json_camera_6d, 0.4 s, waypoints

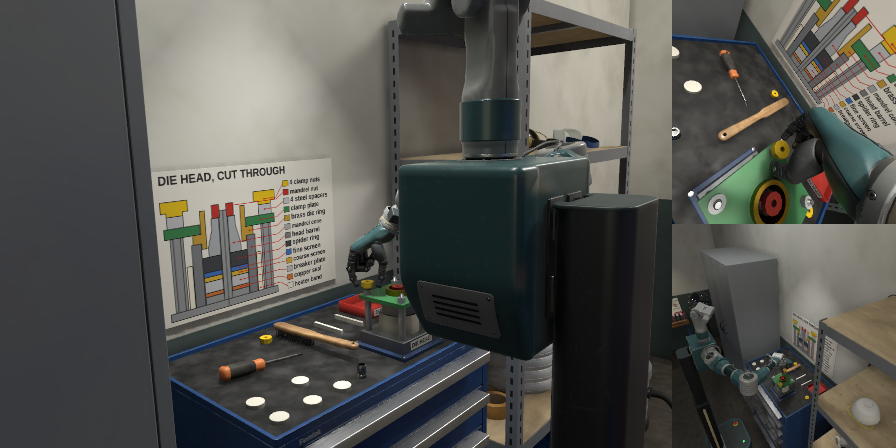R 73 134 1260, 4 99 16, -95 -1 30, 23, tips 15 20 125, 15 74 126, 6 43 74, -10 40 66, -21 39 60. Base. Camera 496, -4 -99 -16
{"arm": {"position": [0.073, 0.134, 1.260], "rotation": [-0.300, 0.169, -0.939, -0.953, -0.007, 0.303], "gripper": 0.023, "thumb": [0.015, 0.020, 0.125], "index": [0.015, 0.074, 0.126], "middle": [0.006, 0.043, 0.074], "ring": [-0.010, 0.040, 0.066], "little": [-0.021, 0.039, 0.060]}, "base": [0.000, 0.000, 0.000]}

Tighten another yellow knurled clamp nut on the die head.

{"arm": {"position": [0.073, 0.133, 1.261], "rotation": [0.303, 0.145, -0.942, -0.952, 0.086, -0.293], "gripper": 0.023, "thumb": [0.015, 0.021, 0.125], "index": [0.015, 0.074, 0.126], "middle": [0.006, 0.044, 0.074], "ring": [-0.010, 0.040, 0.066], "little": [-0.021, 0.039, 0.060]}, "base": [0.000, 0.000, 0.000]}
